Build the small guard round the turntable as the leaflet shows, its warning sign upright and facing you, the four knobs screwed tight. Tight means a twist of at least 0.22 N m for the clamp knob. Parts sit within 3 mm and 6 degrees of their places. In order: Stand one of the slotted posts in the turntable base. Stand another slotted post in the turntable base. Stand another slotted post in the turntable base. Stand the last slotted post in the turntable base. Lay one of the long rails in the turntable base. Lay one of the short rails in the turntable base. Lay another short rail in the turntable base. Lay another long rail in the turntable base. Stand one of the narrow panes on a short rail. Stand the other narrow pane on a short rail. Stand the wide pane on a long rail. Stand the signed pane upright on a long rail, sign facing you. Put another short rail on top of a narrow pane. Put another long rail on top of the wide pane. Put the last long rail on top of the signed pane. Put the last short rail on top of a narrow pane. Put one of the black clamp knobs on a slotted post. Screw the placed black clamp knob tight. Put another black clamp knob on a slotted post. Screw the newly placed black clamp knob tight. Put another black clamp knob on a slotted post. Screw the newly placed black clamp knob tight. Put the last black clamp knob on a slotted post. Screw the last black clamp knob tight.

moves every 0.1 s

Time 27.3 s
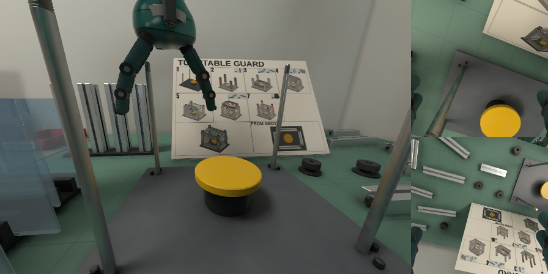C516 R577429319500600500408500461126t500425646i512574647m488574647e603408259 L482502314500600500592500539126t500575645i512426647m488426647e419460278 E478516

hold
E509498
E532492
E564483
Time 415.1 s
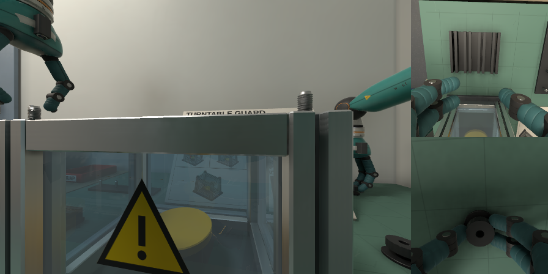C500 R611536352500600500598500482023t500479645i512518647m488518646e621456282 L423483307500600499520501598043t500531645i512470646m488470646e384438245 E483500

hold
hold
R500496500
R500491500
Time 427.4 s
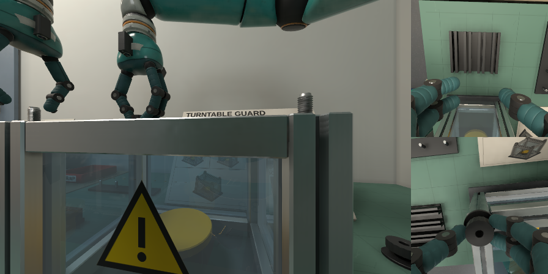C500 R467488316500600501597500478024t500478645i512518647m488518646e541437308 L423483307500600499520501598043t500531645i512470646m488470646e384438245 E483500

R500501500500515500500
R500500500500516500500
R500500500500516500500
R500501500500515500500
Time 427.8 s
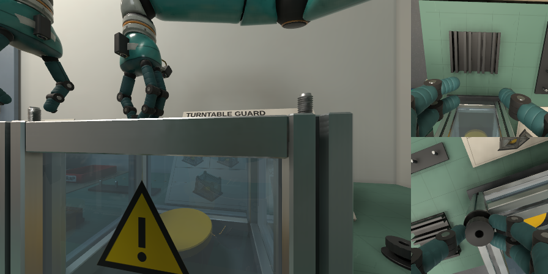C500 R467488316500600501588500453024t500478645i512518646m488518646e541437307 L423483307500600499520501598043t500531645i512470646m488470646e384438245 E483500

R500501500500515501500
R500500500500515501500
R500500500500515500500
R499501500500515500500
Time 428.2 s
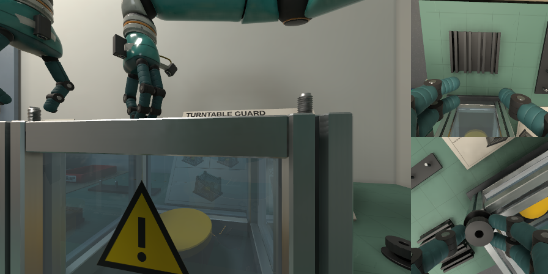C500 R467488316500600501575501434024t500478645i512518646m488518646e541436307 L423483307500600499520501598043t500531645i512470646m488470646e384438245 E483500

R499501500500515500500
R500500500500516500500
R500500500500516500500
R500500500500515500500
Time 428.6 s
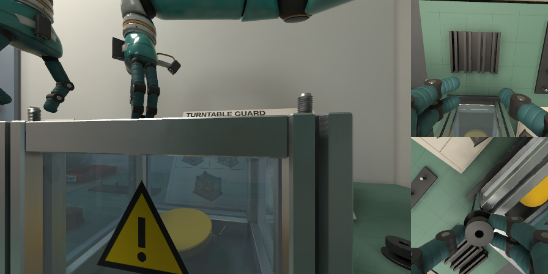C500 R467488316500600501558501418024t500478645i512518646m488518646e541435306 L423483307500600499520501598043t500531645i512470646m488470646e384438245 E483500

R500500500500515500500
R500501500500515500500
R500501500500515500500
R500500500500512500500
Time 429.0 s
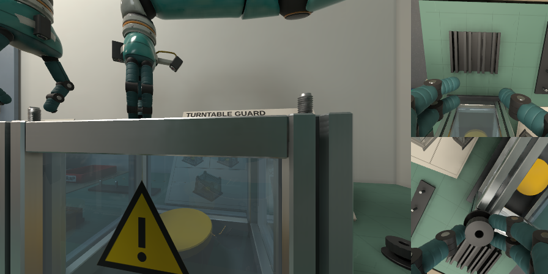C500 R467489316500600501538501407024t500478645i512518646m488518646e541434306 L423483307500600499520501598043t500531645i512470646m488470646e384438245 E483500

hold
hold
R500501500500502500500
R500501500500514500500
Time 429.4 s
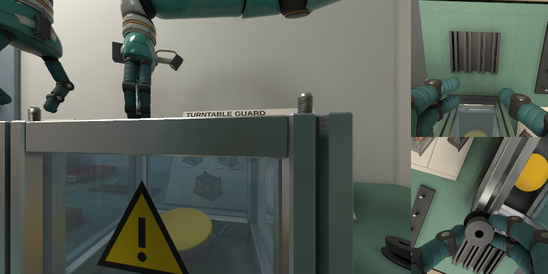C500 R467489316500600501532501405024t500478645i512518646m488518646e541433305 L423483307500600499520501598043t500531645i512470646m488470646e384438245 E483500

R500500500500527500500
R500500500500533500500
R500500500500534501500
R500501500500534501500
